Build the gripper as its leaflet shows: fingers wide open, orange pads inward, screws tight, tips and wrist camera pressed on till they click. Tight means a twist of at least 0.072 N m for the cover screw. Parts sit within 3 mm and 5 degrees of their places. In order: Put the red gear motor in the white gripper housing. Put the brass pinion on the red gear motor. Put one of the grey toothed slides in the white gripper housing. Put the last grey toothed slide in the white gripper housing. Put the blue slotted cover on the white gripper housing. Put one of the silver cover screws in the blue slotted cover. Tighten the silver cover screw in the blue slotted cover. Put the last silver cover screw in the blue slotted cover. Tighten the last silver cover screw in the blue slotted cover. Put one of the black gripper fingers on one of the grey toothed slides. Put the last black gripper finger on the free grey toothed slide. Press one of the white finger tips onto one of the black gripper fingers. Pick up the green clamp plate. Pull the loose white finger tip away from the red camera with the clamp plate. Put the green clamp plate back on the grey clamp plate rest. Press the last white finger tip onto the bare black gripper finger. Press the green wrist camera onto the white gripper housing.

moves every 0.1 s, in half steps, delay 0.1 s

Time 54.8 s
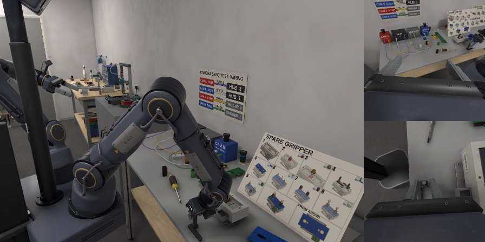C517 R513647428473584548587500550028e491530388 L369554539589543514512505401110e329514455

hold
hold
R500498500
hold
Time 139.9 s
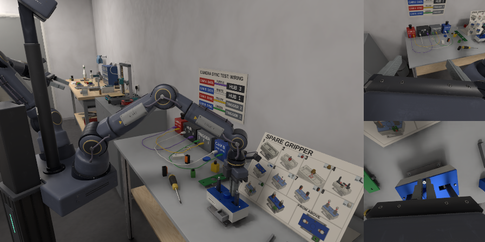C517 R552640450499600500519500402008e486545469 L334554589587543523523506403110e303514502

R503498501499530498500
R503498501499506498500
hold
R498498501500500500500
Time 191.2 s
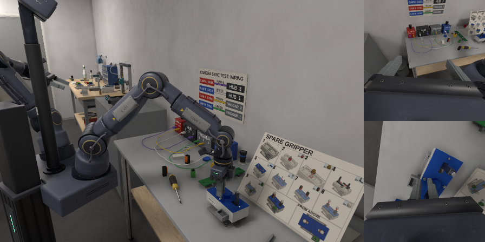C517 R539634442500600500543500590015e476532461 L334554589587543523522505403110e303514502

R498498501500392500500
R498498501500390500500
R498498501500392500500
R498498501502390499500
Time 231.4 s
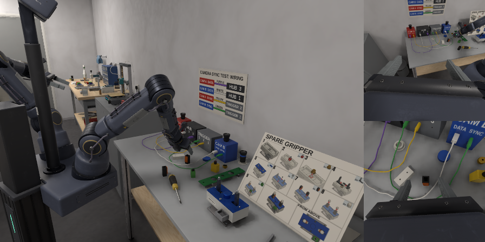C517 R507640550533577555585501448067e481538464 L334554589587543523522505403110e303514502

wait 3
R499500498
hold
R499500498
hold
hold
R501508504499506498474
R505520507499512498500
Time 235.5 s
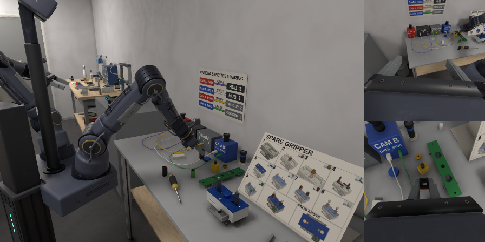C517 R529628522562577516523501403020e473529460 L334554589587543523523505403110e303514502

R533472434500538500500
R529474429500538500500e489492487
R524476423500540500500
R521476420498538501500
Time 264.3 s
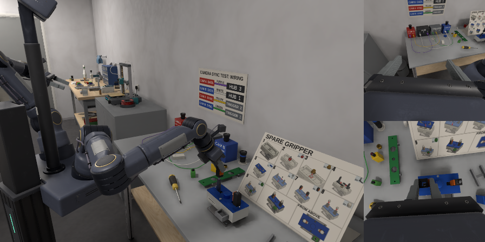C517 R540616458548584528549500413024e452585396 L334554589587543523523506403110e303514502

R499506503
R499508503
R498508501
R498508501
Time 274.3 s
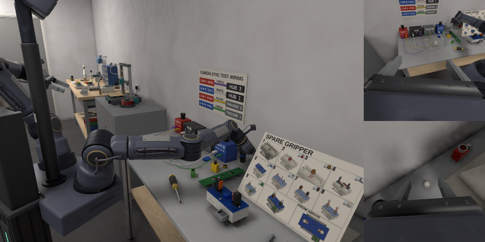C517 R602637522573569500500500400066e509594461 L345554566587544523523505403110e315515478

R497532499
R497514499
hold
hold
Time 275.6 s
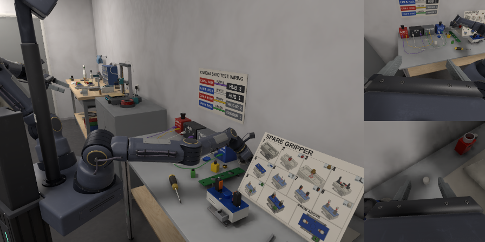C517 R601646522573569500500500400066e509598462 L345554566587544523523505403110e315515478

R518528496
R519534495
R516534496
R510526498
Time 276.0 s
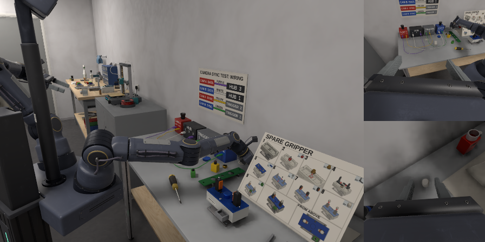C517 R605651521572569500500500400042e507601466 L345554566587544523523505403110e315515478

R506516498
R502508499
R500502500
hold
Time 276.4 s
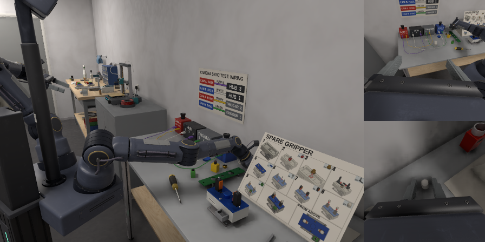C517 R607656521572569500500500400036e506604470 L345554566587544523523505403110e315515478

hold
hold
R497498499499502498464
hold
R497498499500500500500
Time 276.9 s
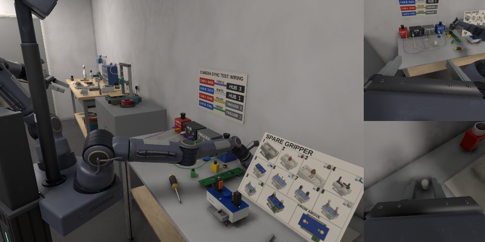C517 R607656521573569500499500400036e506604470 L345554566587544523523505403110e315515478

hold
hold
hold
hold
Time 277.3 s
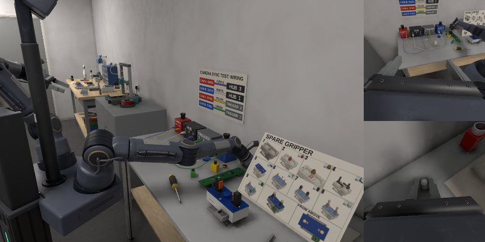C517 R607656521573569500499500400020e506604470 L345554566587544523523505403110e315515478

hold
R496478500
R491456499
R473436495
R450432491e515474426
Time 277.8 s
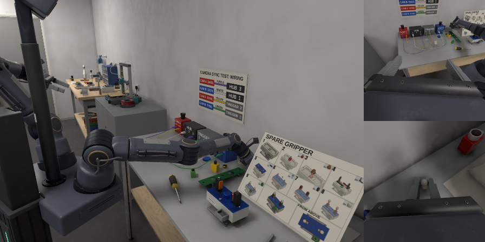C517 R606651521573569500499500400020e507602468 L345554566587544523523505403110e315515478

R427432489e516470422
R416434487e510466424
R409442480e505466428
R409444474e499470430
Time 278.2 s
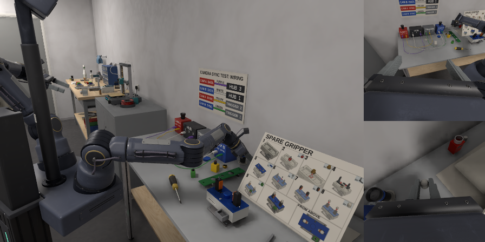C517 R591637518573568500500500400020e510595452 L345554566587544523523505403110e315515478

R409450463e498468430 Le500500500
R411452456e493466430
R413458451e489470431
R414454447e486466435
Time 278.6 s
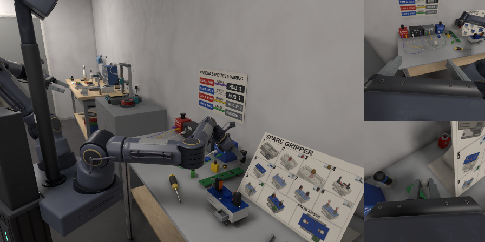C517 R573627511573568500500500400020e510588437 L345554566587544523523505403110e315515478

R416460440e481468426
R420464434e477470427
R428468427e471474423
R433472418e464472420
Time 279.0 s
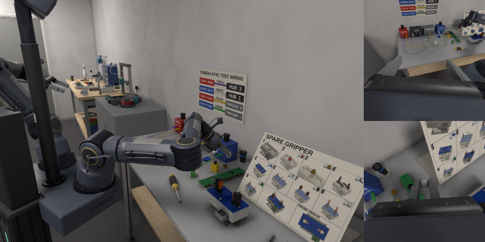C517 R556619498573568500500500400020e506582422 L345554566587544523523505403110e315515478

R445478410e454478412
R455484403501500502500e443484406
R468492397e433494401
R476498396501500502500e426502404
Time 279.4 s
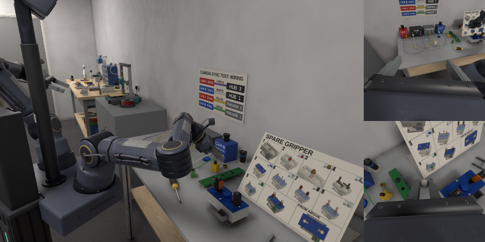C517 R545615478573569500500501400020e497577403 L345554566587543523523505403110e315515478

R483502408
R485506420
R489510448
R493514470498500501500
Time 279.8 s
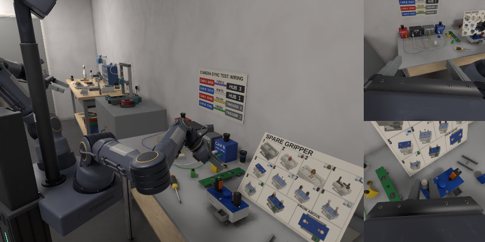C517 R542616460572569500500501400020e482578386 L345554565587543523523505403110e315514478

R498510490
hold
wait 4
R500500500
hold
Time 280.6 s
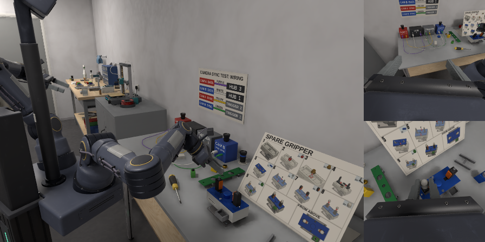C517 R542618458572569500500500400020e478579383 L345554565587543523523506403110e315514478

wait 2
R498500501
R496502501
R494504502
R496506501
R498506501
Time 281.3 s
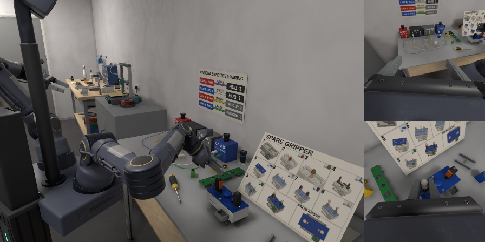C517 R541618458572569500500500400020e478579383 L345554565587543523523506403110e315514478

R498508501
R498508501
R498508501
R500510500
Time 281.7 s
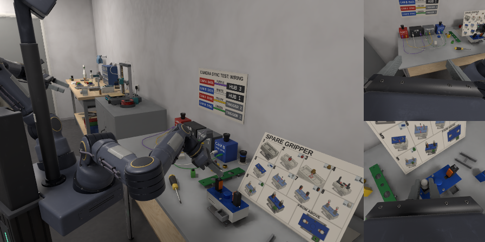C517 R541620458572569500500500400020e478580382 L345554565587543523523506403110e315514478

R500510500
R498510501
R498510501
R498516501
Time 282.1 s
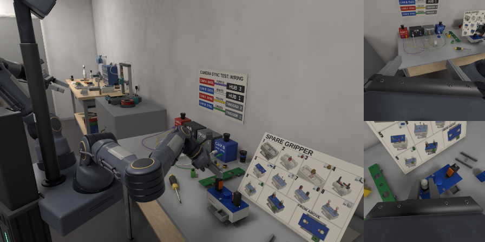C517 R541622458573569500500500400020e478581382 L345554565587543523523506403110e315514478

R498500501501500502500
hold
hold
R500500500
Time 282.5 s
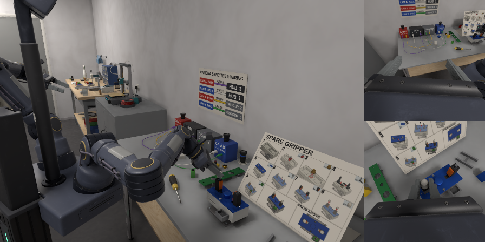C517 R541622458572569500500500400020e478581382 L345554565587543523523506403110e315514478

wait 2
R498498501
hold
R498500501
R498504501
R498508501
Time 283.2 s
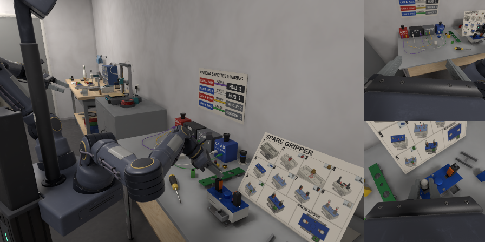C517 R541622458572569500500500400020e478581382 L345554565587543523523506403110e315514478

R498512501
R500500500500500500500
hold
R503496501
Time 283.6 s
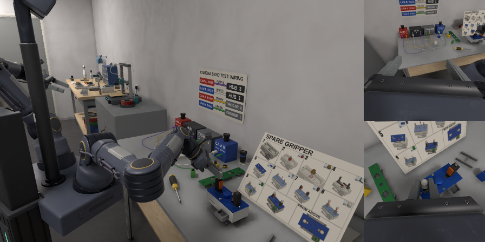C517 R541622458573568500500500400020e478581382 L345554565587543523523505403110e315514478

hold
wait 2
R498500501501500502500
R497498499
hold
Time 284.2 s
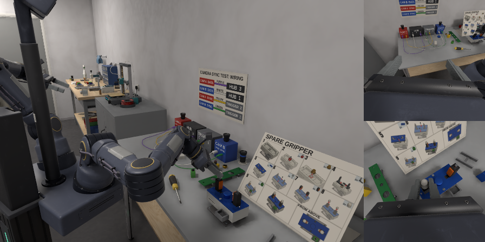C517 R541622458572569500500501400020e478581382 L345554565587543523523506403110e315514478

R497500499
R498506501
R498510501
R500514500
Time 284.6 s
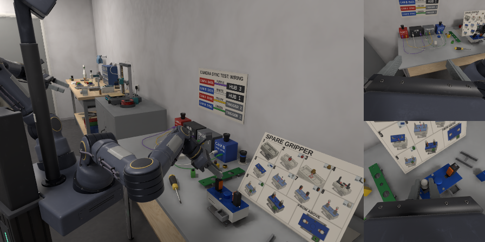C517 R541622458572569501500501400020e478581382 L345554565587543523523506403110e315514478

R500512500
R500510500
R498508501
hold
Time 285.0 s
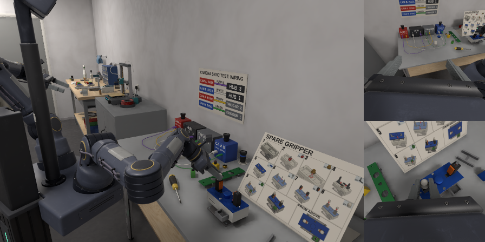C517 R541624458573569500500501400020e478582382 L345554565587543523523506403110e315514478

R500500500
hold
hold
hold
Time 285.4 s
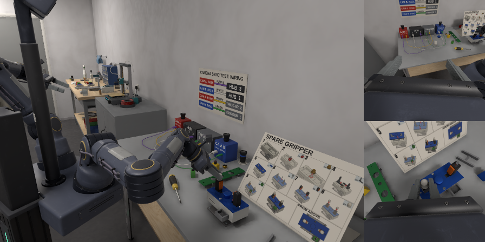C517 R541624458572569500500500400020e478582382 L345554566587543523523505403110e315514478

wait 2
R500498500500502500500
hold
R498496501
hold
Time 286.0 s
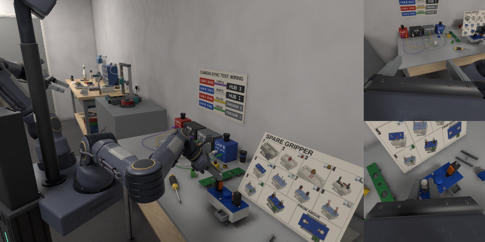C517 R541624457572569500499500400020e478582382 L345554566587543523523506403110e315514478

R498498501
R500500500
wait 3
R498500501500500500515
R498500501500500500513
hold
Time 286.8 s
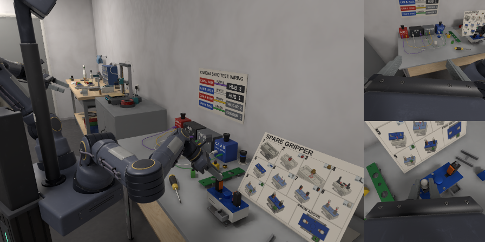C517 R541624457572569500499500400020e478582382 L345554565587543523523506403110e315514478

hold
hold
hold
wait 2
R500478500
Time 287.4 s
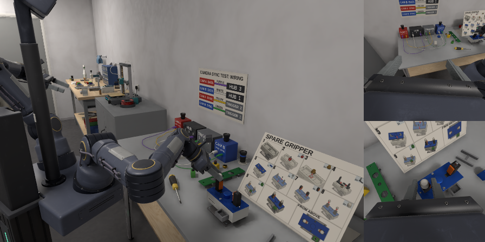C517 R541624457572569500499500400033e478582382 L345554565587543523523506403110e315514478

R500454500500500500533
R499428498500502500500
R499410498499504498500e496452506
R500398500499504498500
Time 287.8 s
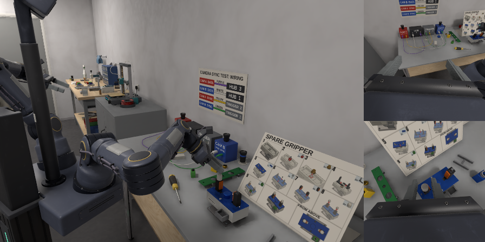C517 R541613457572569499498500400033e478576382 L345554565587543523523506403110e315514478

R502392499501508497500
R504386494500512494500
R506392487499516492500
R510416475498522490500
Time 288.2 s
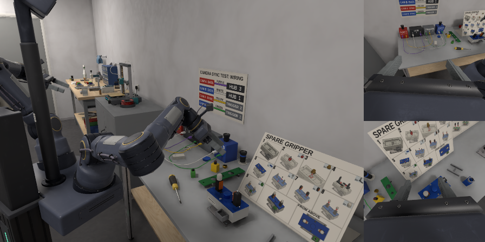C517 R542590456574567494492500400066e476564385 L345554565587543523523506403110e315514478

R513448465498530488500
R518474461494534485500
R518492461494536485500
R516502462494536485500e513482523
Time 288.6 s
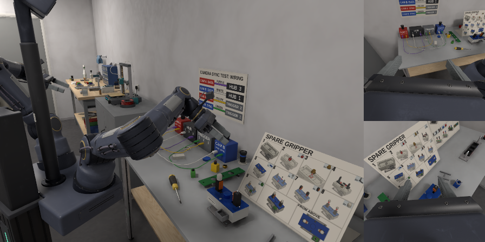C517 R545581449577560476471500404066e475555389 L345554565587543523523506403110e315514478

R513504465493534486500
R512508470493530488500
R510510475494526489500e510474526
R506514483495520493500e505472524
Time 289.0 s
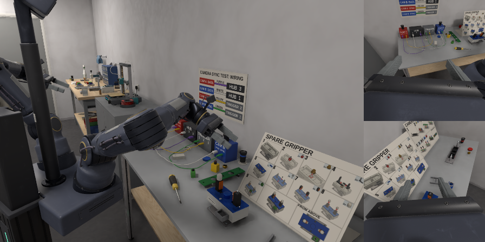C517 R548582442574551456449500414066e478551394 L345554566587543523523506403110e315514478

R504510488496512495500e499476520
R500506496499506498500e499488509
R499500498
R498500501500500500500
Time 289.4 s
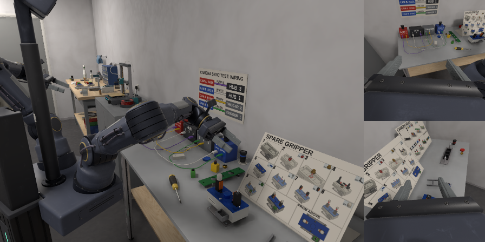C517 R549584440572548449442500418066e479546397 L345554566587543523523506403110e315514478

hold
B500499500
B503491500
B507477500
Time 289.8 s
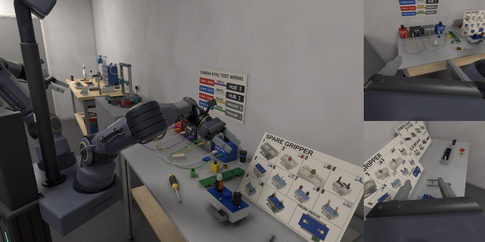C517 R549584440572548449442500418066e479546397 L345554565587543523523505403110e315514478

R506502498 B511462499
B514452499
B515449499
B514453500
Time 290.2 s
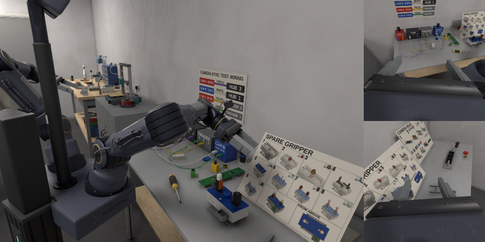C517 R566584434572548449442500418066e493546392 L362554560587543523523506403110e329514473

B511462500
B507476500
hold
hold
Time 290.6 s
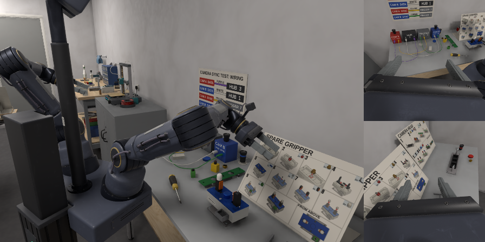C517 R580585429571548449442500418066e508546387 L377554555587544523523506403110e345514468

hold
hold
hold
hold
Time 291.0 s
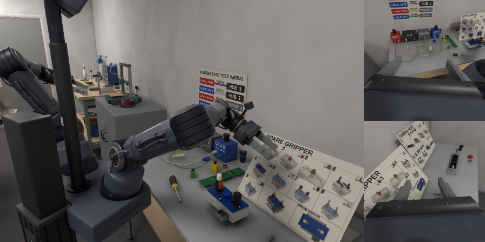C517 R579584429572548449442500418066e509546387 L375554555587543523523506403110e345514468

hold
R502492516501494502500
R508484533504486505500
R509476546505478509500
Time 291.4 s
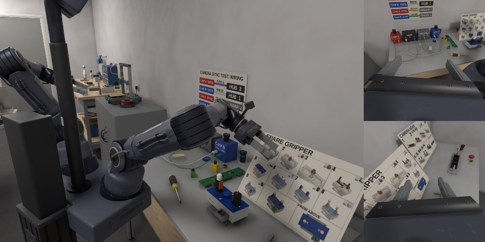C517 R579583431573549451445500417066e509546387 L375554555587543523523506403110e345514468

R505474547506472511500
R499472543507468512500
R492470537507466512500
R492470535505466513500
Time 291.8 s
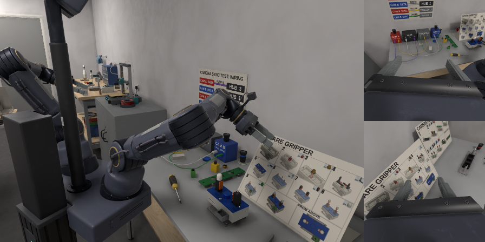C517 R580578440576557469463500407066e508546386 L376554555587543523523505403110e345514468

R496472542505466513500
R510476562503466514500
R524480581503466514500
R536484596501468515500
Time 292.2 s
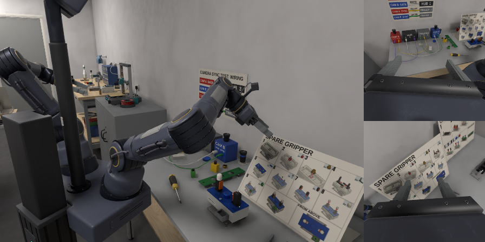C517 R581573451575565490487500401066e508548385 L375554555587543523523506403110e345514468

R542488602500470513500e556506564
R546490605502474510500e560510574
R547492602502476510500e557512577
R547492602499474509500e553512585
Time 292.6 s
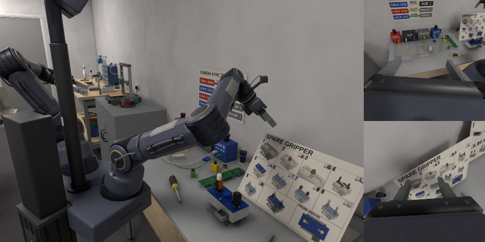C517 R590570472569572506507501400066e519549398 L376554555587543523523506403110e345514468

R544492601497472510500e548518589
R535494589499474509500
R528496575499478509500
R520496552498482507500
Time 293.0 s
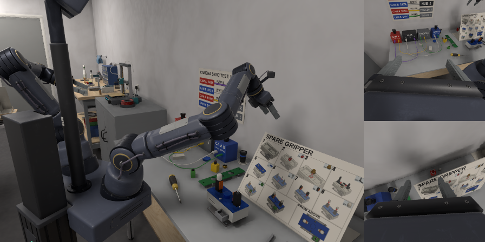C517 R599569493561577517526500404066e529552416 L376554556587544523523506403110e345515468

R510496533500488504500
R503498514501494502500
hold
hold
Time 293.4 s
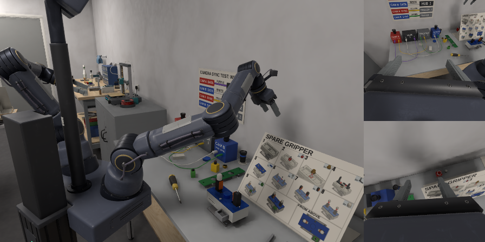C517 R601569499557579521534501406066e532554425 L376554556587544523523505403110e345515468

hold
hold
hold
R497496497
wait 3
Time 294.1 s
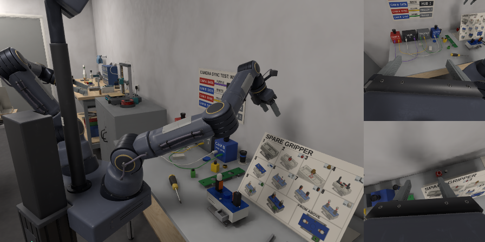C517 R601569499557579521534501406066e531554424 L376554555587544523523505403110e345515468

R482510498499498498504
R463526497
R442542494500496496500
R430552494502494495500
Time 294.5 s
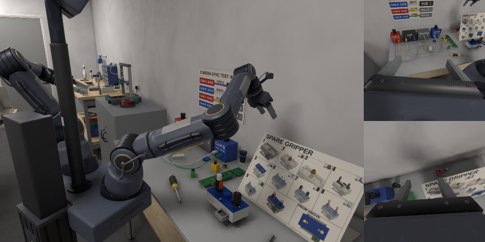C517 R596573498558579522535500406066e531554421 L376554556587544523523505403110e345515468

R419562494502494495500e490520440
R415566495503494497500e491522448
R413570496503494497500e491522452
R412572494503494497500e489518459
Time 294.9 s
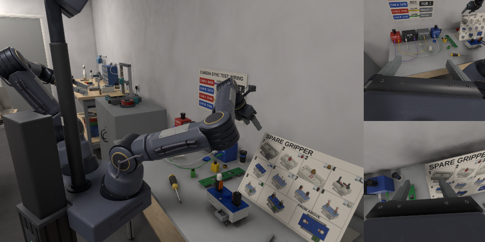C517 R580586497560576526539501408070e529557409 L376554555587544523523505403110e345514468

R412570494502492495500e491520465
R414570494500492496500e494520472
R415570495501494497500e499522481
R416572497503494497500e502524489
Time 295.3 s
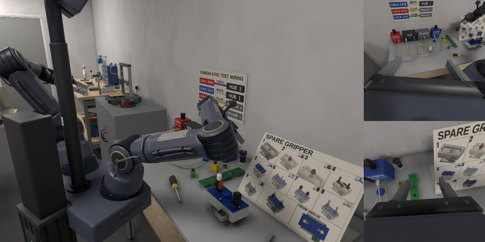C517 R562601496562573530543500410070e527561401 L375554555587544523523505403110e345514468

R413572496502494495500e507526497
R415572495502492495500e510528505
R419572496501492497500e517534511
R421576495501494497500e524546525
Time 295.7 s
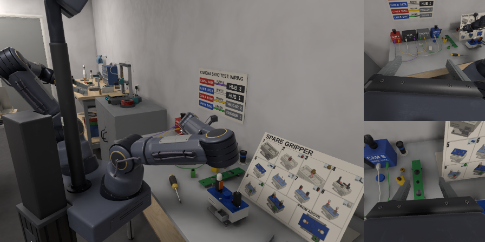C517 R544616495563570534548501412070e528567400 L375554555587543523523506403110e345514468

R424582496503496497500e530558536
R433584497503496497500e529568545
R445578497501496497500e524574542
R456568497499496498500
